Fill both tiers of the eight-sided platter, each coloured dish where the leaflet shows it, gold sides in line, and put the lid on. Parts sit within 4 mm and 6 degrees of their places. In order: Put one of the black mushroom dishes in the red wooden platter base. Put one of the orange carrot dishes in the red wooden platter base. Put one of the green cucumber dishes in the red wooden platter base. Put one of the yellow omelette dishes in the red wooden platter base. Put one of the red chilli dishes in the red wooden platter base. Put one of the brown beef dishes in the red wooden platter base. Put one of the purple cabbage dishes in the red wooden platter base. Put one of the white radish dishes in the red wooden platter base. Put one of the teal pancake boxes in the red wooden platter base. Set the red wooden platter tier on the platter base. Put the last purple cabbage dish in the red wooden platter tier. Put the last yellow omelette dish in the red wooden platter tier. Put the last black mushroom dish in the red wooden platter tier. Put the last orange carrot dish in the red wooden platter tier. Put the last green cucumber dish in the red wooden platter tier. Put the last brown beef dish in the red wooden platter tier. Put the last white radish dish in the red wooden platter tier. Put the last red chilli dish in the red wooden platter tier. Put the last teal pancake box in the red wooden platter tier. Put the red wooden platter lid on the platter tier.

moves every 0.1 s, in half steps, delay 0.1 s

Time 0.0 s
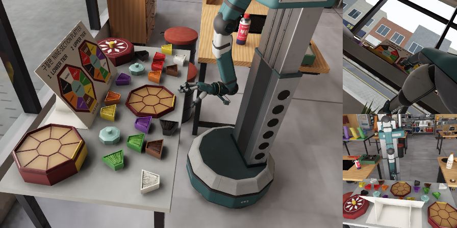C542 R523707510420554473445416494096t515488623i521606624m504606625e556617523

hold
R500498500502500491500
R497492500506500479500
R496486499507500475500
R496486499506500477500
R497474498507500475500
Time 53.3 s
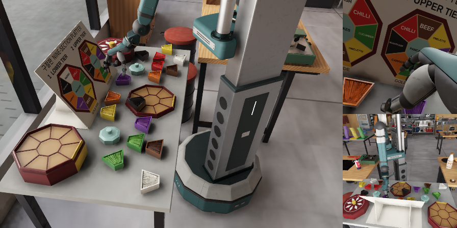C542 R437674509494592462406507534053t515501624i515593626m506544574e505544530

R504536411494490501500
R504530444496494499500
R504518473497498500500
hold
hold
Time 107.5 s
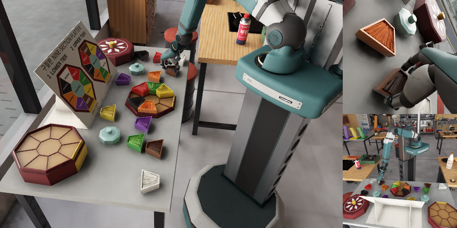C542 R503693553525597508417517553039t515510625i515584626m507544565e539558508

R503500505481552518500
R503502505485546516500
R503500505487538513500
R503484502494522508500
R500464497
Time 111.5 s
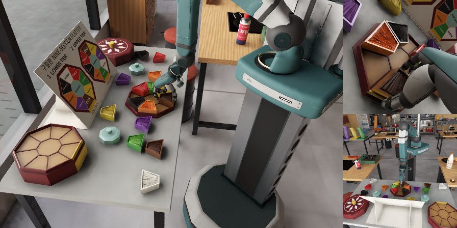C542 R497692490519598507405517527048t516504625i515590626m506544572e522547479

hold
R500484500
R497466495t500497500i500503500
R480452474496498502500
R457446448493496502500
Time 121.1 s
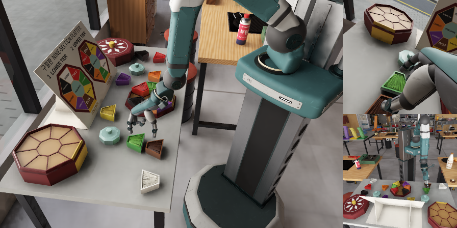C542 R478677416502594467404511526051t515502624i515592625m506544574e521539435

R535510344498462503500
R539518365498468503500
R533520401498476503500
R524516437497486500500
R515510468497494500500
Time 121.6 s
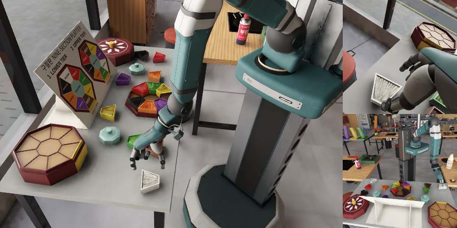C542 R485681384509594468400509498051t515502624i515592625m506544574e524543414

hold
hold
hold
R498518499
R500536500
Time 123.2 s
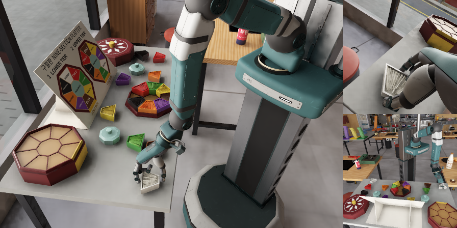C542 R487693382509594467400509496039t515510624i515584626m506544574e520554409

Rt500502500i501497500m500500498
Rt500504500i501495500m500500497
Rt500506500i500493500m500500497
Rt500507500m500500497
Ri500493500m500500497
Rm500500497
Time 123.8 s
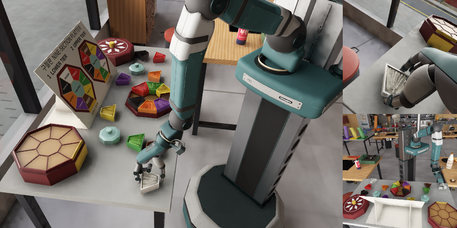C542 R487693382509594467400509496037t515512624i515583626m507544571e520554409

Rm500500497
R501500498507492501500m500500497
R500498497517476501500
R498498493527462504500t501507499m500500497
R499498492532450508500
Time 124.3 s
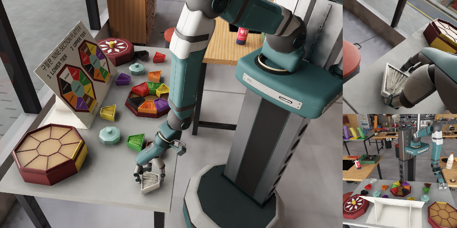C542 R487693382512597479402508482037t515512625i515583626m507544566e521553408

R502500491535442510500
R502500491533440513500
R503500492530440516500
R506500492529438521500
R508502493527438524500
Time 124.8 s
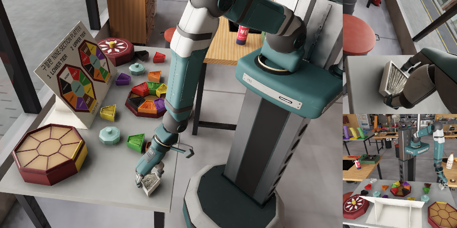C542 R487693381500599513424508436036t516512624i515583626m507544564e523552406

R507502495527440527500
R508502496523444529500
R508504499519452528500
R502494504512470520500
R489476514505490509500
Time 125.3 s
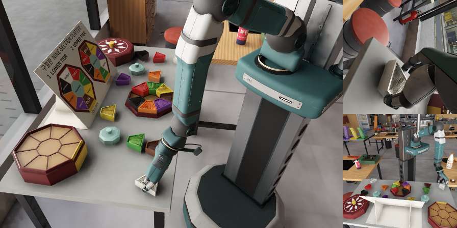C542 R487693381470592524456509411036t516512624i515583626m507544564e524553403

R469456536499510502500t499506500
R449440567497526498500
R433438597497536495500
R423444623495544493500
R424460644494548495500
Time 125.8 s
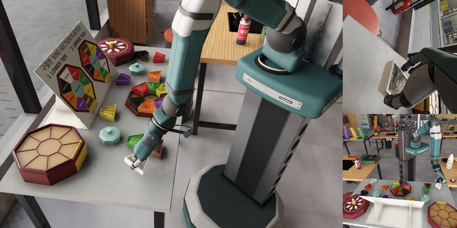C542 R476680397475593528441508420037t515512624i515583626m507544564e524544414

R429480656494550495500
R439494666494550495500
R450500672492550497500
R463500678494550498500
R475502682494550498500
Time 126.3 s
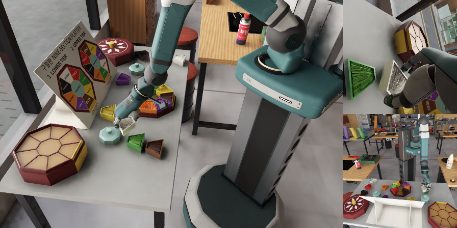C542 R461676437492595530412507453037t515512624i515583626m507544564e519540438

R487502684494550498500
R498502685493550499500
R510504674493548499500
R519508653494542501500
R522514620497532500500
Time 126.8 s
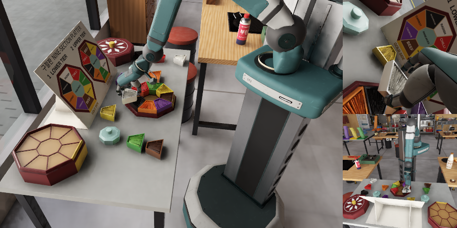C542 R460678484506597523400507498037t515512624i515583626m507544564e520543466

R518516581497520500500
R511512544500512500500
R505506519
hold
hold
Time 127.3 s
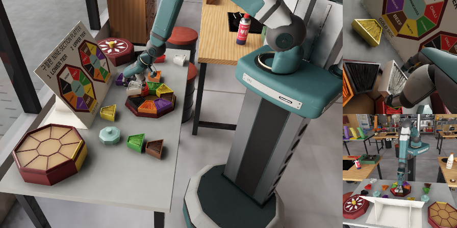C542 R463680495508597521401507507037t515512624i515583626m507544564e520545472

hold
R500502500
R500506497
R500508497
R500510500
R500518500500500500500
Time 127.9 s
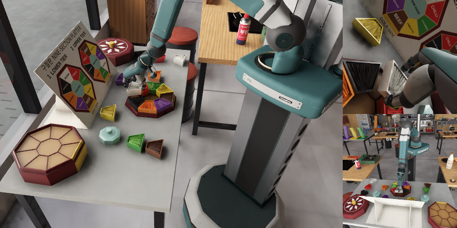C542 R463681495508597521400507507037t515512624i515583626m507544564e520546473

R501528498
R501532498
R500528500
R500524500
R501522498t501505500i501495500
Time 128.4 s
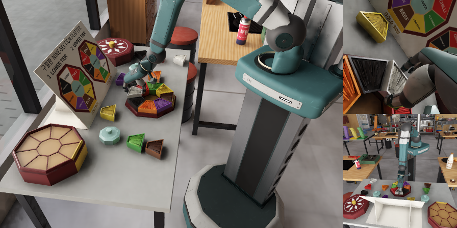C542 R463689495508597521401507507037t515512624i515583626m507544564e516553474

R500512500t500502500i500498500
Rt500499500i500501500
Rt500497500i500503500
R500502500t500495500i500505500
hold
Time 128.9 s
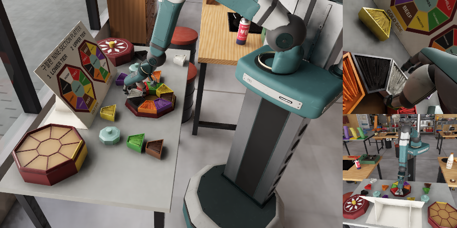C542 R463691495508597521401507507039t515510624i515584626m507544564e516554474

Rt500496500m500500503
Rm500500506
Rm500500506
Rm500500506
Rm500500504
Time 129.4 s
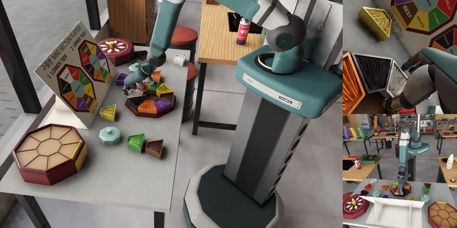C542 R463691495508597521401507507046t515505624i515588626m507544570e516554474

hold
Rm500500502
R500498500
R500486500
R499470504500502500500
R493454525496510502500
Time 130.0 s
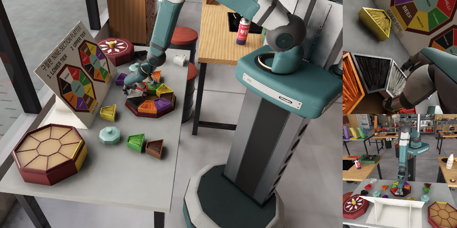C542 R463690495508597521400507507046t515505624i515588626m507544574e516553474

R486446553495518503500t500506500i500496500
R478446592492530504500t500512500i500490500
R474454625489538507500
R481472646488544508500t500509500i500490500
R490490653488544508500t500502500i500497500m500500499
